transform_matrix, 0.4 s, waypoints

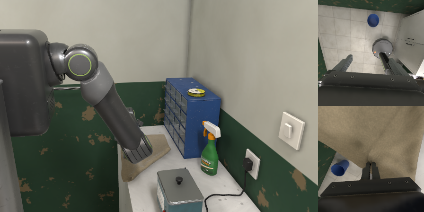R 384 -396 914, 0 0 -100, -77 -64 0, 6. L 311 320 1370, 0 0 -100, 0 -100 0, 110. Camera -749 -281 1576, 92 -22 -34, -22 -98 3
right matrix: 0.642 -0.767 0.003 0.384 -0.767 -0.642 0.001 -0.396 0.001 -0.002 -1.000 0.914; gripper: 0.006
left matrix: 1.000 0.000 -0.002 0.311 0.000 -1.000 0.000 0.320 -0.002 0.000 -1.000 1.370; gripper: 0.110

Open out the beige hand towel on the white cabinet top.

right matrix: 0.641 -0.767 0.003 0.379 -0.767 -0.641 0.001 -0.400 0.001 -0.003 -1.000 0.914; gripper: 0.000
left matrix: 1.000 0.000 -0.001 0.311 0.000 -1.000 0.000 0.320 -0.001 0.000 -1.000 1.370
